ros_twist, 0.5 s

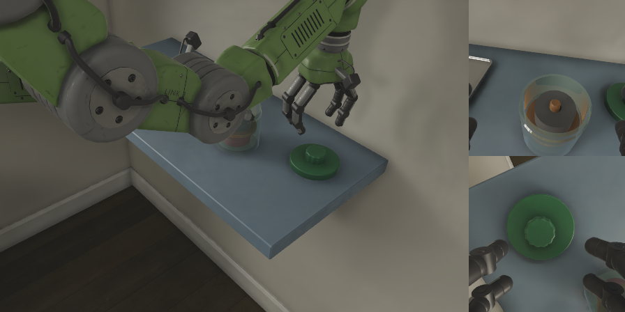R 603 -194 968, -1 0 -100, -92 39 1, 66, tips 18 -41 146, 18 41 146, -18 42 146, -18 -41 146. L 501 -37 993, 86 4 -50, 7 -100 4, 126, tips 19 74 147, 18 -74 146, -18 -74 146, -18 74 147. Base. Camera -22 -571 1446, 57 53 -63, 71 -71 4

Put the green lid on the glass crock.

right_twist: {linear: {x: 0.005, y: -0.027, z: -0.052}, angular: {x: 0.00, y: 0.00, z: 0.56}}
right_gripper: {position: 0.066}
right_thumb: {thumb_x: 0.000, thumb_y: 0.000, thumb_z: 0.000}
right_index: {index_x: 0.000, index_y: 0.000, index_z: 0.000}
right_middle: {middle_x: 0.000, middle_y: 0.000, middle_z: 0.000}
right_ring: {ring_x: 0.000, ring_y: 0.000, ring_z: 0.000}
left_twist: {linear: {x: -0.116, y: -0.023, z: -0.107}, angular: {x: 0.11, y: -0.60, z: -0.05}}
left_gripper: {position: 0.126}
left_thumb: {thumb_x: 0.000, thumb_y: 0.000, thumb_z: 0.000}
left_index: {index_x: 0.000, index_y: 0.000, index_z: 0.000}
left_middle: {middle_x: 0.000, middle_y: 0.000, middle_z: 0.000}
left_ring: {ring_x: 0.000, ring_y: 0.000, ring_z: 0.000}
cmd_vel: {linear: {x: 0.000, y: 0.000}, angular: {z: 0.000}}
